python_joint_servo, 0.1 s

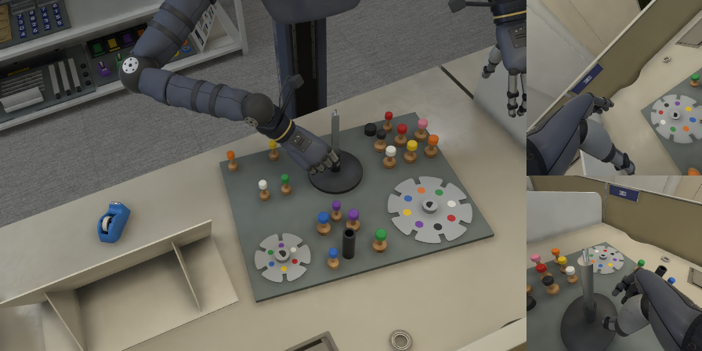R joints 50 51 -67 110 71 -44 30, 477 -87 114, -23 40 -89, 86 51 1, 24, tips 15 19 125, 15 73 125, 6 43 74, -10 40 65, -22 39 59. L joints 62 46 -39 109 51 -97 41, 570 249 304, 0 0 -100, -100 0 0, 96, tips 15 12 123, 21 -106 124, 4 -106 125, -13 -107 122, -28 -104 102. Torso joints 681. Camera 1249 -313 1045, -63 6 -77, 21 97 -10
right.servo_j([0.865, 0.889, -1.171, 1.923, 1.244, -0.774, 0.522])
right.gripper.move(0.024)
right.move_thumb(0.015, 0.019, 0.125)
right.move_index(0.015, 0.073, 0.125)
right.move_middle(0.006, 0.043, 0.074)
right.move_ring(-0.010, 0.040, 0.065)
right.move_little(-0.022, 0.039, 0.059)
left.servo_j([1.074, 0.809, -0.683, 1.906, 0.892, -1.690, 0.713])
left.gripper.move(0.096)
left.move_thumb(0.015, 0.012, 0.123)
left.move_index(0.021, -0.106, 0.124)
left.move_middle(0.004, -0.106, 0.125)
left.move_ring(-0.013, -0.107, 0.122)
left.move_little(-0.028, -0.104, 0.102)
torso.move(0.681)

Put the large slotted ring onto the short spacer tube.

right.servo_j([0.911, 0.741, -1.183, 1.769, 1.274, -0.805, 0.464])
right.gripper.move(0.023)
right.move_thumb(0.015, 0.020, 0.124)
right.move_index(0.016, 0.073, 0.125)
right.move_middle(0.006, 0.043, 0.073)
right.move_ring(-0.010, 0.041, 0.066)
left.servo_j([1.073, 0.811, -0.682, 1.906, 0.893, -1.689, 0.713])
